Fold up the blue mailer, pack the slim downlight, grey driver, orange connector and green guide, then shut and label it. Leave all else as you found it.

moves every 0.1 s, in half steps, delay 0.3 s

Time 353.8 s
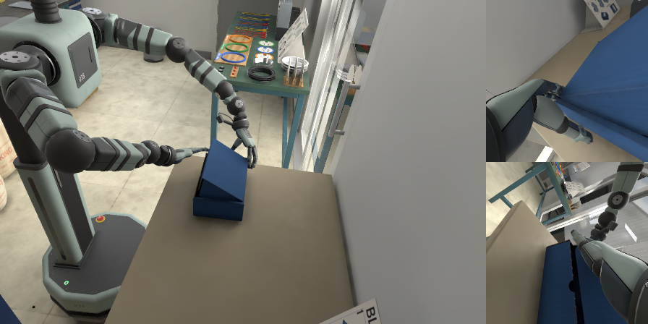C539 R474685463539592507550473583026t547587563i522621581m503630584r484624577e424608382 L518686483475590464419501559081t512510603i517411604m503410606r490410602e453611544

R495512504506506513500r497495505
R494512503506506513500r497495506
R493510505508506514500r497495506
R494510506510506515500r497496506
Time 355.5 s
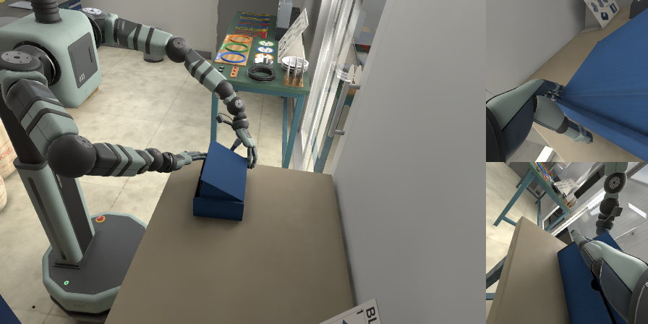C539 R470691466518596521561472574026t547587563i522621581m503630584r484620584e424612383 L517687483474590464419501559081t512510603i518412604m503410606r490410602e453611544

R505502496486496485500r499500500
R505502496487496483500r499500500
R505504496486496485500r499496504
R505504496486496485500r499501499
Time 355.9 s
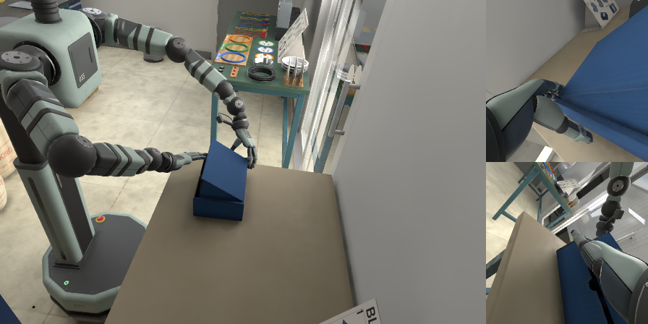C539 R471691465526595515557472578026t547587563i522621581m503630584r484621583e424612383 L517687483474590464420501559081t512510603i518410604m503410606r490410602e453611544

R505502496487496486500r498502497
R502502497492498491500
Rr498502497
hold
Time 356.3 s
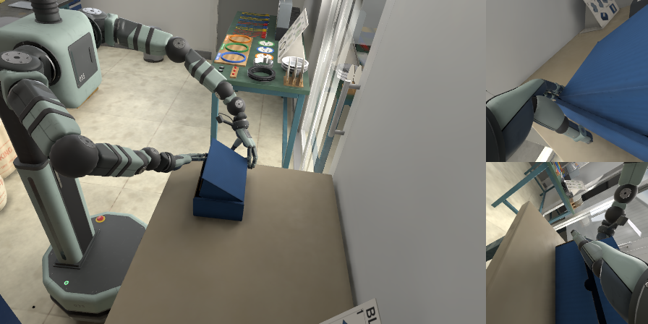C539 R473692464536593508551474582026t547587563i522621581m503630584r485618586e425612384 L517687483474590464420501559081t512510603i518411604m503410606r490410602e453611544

Rr499502496
Rr499502496
Rr499502496
Rr499501496
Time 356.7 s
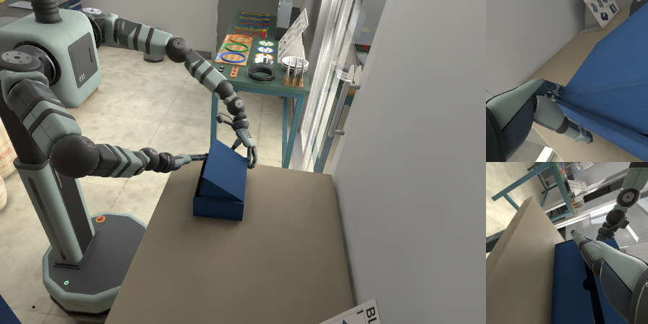C539 R473692463540592505549474583026t547587563i522621581m503630584r485620584e425613384 L517687483474590464420501559081t512510603i518411604m503410606r490410602e453611544

R499496502r499501496
R492482502502498505500r500500498
R485466503506496510500r501500501 Li500499500
R483460502506496513500
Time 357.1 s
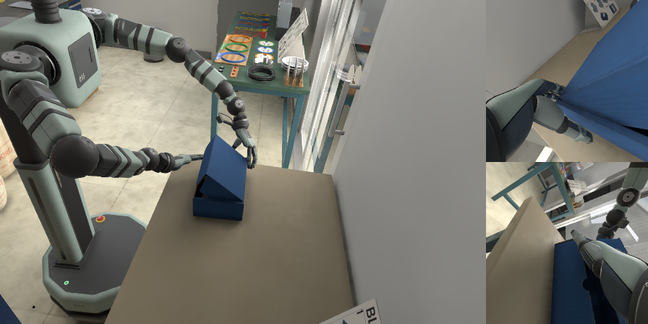C539 R473692463539592505550475583026t547587563i522621581m503630584r484622582e425613384 L517687483474590464420501560081t512510603i518412605m503410606r490410602e453611544

R484458505506496513500r501499503
R486458504507498516500r500500501e492472486
R489458503509498517500
R491456500508498518500 Li500499500
